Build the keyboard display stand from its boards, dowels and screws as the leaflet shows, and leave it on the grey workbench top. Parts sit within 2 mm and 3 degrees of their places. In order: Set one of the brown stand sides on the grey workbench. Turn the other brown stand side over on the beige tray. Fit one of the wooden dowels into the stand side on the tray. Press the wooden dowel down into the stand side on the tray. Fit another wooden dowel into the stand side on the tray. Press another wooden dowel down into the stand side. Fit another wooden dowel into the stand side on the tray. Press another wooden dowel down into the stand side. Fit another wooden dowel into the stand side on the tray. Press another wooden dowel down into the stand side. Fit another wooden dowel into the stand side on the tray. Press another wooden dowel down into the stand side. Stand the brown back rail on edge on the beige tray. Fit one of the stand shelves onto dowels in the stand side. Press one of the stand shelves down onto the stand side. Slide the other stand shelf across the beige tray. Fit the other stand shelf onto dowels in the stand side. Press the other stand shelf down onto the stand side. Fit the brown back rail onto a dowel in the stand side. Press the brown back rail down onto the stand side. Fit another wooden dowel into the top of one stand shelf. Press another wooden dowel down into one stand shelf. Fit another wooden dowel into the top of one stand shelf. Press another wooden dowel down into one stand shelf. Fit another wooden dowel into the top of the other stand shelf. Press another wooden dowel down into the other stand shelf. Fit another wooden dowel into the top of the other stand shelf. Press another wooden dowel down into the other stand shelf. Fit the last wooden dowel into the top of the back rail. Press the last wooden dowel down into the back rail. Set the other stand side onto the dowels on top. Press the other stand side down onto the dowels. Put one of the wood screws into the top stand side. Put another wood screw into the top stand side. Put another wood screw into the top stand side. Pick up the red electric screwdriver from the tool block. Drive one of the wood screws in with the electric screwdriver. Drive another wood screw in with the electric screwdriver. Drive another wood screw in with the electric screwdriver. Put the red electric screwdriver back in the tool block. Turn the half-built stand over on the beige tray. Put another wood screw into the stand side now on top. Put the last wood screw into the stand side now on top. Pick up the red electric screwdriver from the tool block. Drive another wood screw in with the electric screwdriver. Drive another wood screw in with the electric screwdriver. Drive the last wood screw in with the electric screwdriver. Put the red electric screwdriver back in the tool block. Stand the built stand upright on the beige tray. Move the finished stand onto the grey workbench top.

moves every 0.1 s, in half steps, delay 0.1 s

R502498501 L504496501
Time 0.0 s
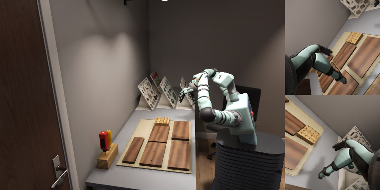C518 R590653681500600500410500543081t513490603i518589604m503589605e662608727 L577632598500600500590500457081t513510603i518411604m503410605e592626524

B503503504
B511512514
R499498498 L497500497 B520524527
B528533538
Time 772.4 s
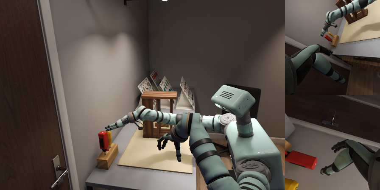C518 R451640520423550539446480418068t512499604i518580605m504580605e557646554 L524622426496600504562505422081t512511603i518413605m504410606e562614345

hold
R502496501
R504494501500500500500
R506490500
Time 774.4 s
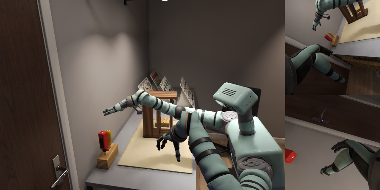C518 R450616520423550539446481418068t512499604i518580605m504580605e555631549 L524622426497600504562505422081t512511603i518413605m504410606e562614345

hold
R504472501
R504448501
R506440500
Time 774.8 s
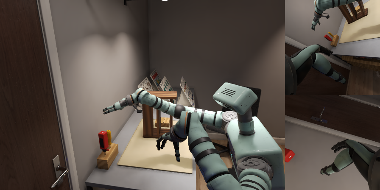C518 R450612520423550539446481418068t512499604i518580605m504580605e554629548 L524622426497600504562505422081t512511603i518413605m504410606e562614345

R506444502
R504464501
hold
hold
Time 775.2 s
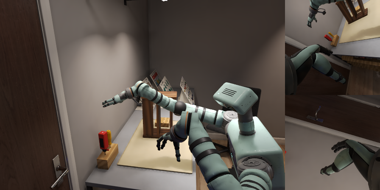C518 R450603520423550539446481418068t512499604i518580605m504580605e554622545 L524622426497600504562505422081t512511603i518413605m504410606e562614345

hold
R511496499504502514500t500501500i500499500 L484506499509496513500t500498501i499500500m500502500
R518494495509502528500t500502500i500497500m500498500 L463518498515492527500t500496501i500502500m500503499
R524494495510502532500t500505501 L457524498518494532500t500493502m500501500
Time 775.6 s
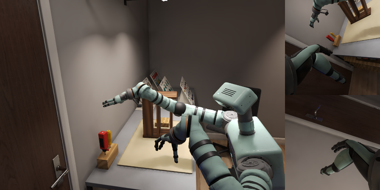C518 R452603520419541542447478418067t513500604i518579605m504580605e555626549 L519625426487599509563515424081t512509604i517413605m504412605e565616342

R526498495509500534500t500502500 L456528502520496533500t501489502i500504501m500501500
R528500496511498534500t500503500i500498500 L456536508520498533500t501497500i500503500m500505500
R530502498511496532500t500508500i499494501m500498500 L457540512520502533500t500499500i500504501m500502500
R534502499510492532500t500499500i500499500m500500499 L458546515520506531500t500494501i500507501m500504500
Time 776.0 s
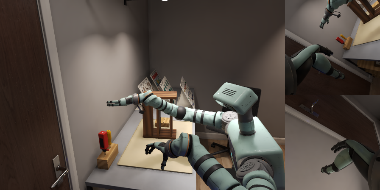C518 R456602518412518543453472416061t513503605i518577605m504578605e557634555 L510631427467592521559538429073t513502605i518418606m504415605e572616339

R538504498510488532500t500505500i500496500m500497500 L459550519520510531500t500498500i500503500m500504500
R544506500510486530500t500499500i500500499 L464554523518514530500i500502499m500505500
R547506503508482529500t500501500m500499500 L469558527516518530500t500499499i500501499m500505500
R551508504509478526500t500507500i500496500m500497500 L473556530515522527500t500499499i500503500m500505500
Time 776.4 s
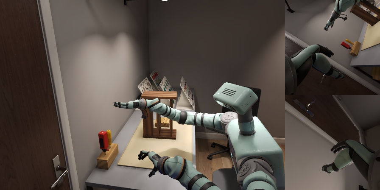C518 R465603518406494535469469410055t513507605i518573605m504575605e562646562 L500643432450578537541559431066t513499605i518422606m504420605e572622337

R555510505510476524500t500503500i500496500m500495500 L477554529511524526500t500496499i500505500m500505500
R557510506511474520500 L482550528507526525500i500505500m500505500
R556510508512472516500t500502500i500497500m500498500 L485544529505526524500t500496500i500504500m499505500
R557510510513470512500t501509499i500493500m500498500 L488540528505526524500t500495500i500505500m499505500
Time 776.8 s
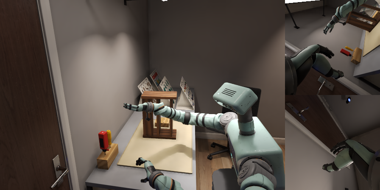C518 R478606518404475513494474404047t513510605i518569605m504571605e575651575 L493656439445563555512571431056t513495604i518427605m504426605e562638340

R557508510514468510500t500502500i500497500m500496500 L491536524504528522500t500495500i500505500m500505500
R554506507513468506500t500503500i500497500 L494532521502530521500t500495500i500504500m500505500
R552506507513468504500t500499500m500498500 L494530521500530521500t500495500i500505500m500505500
R550504508516468503500t500502500 L494526519498530520500t500495500i500504500m500505500
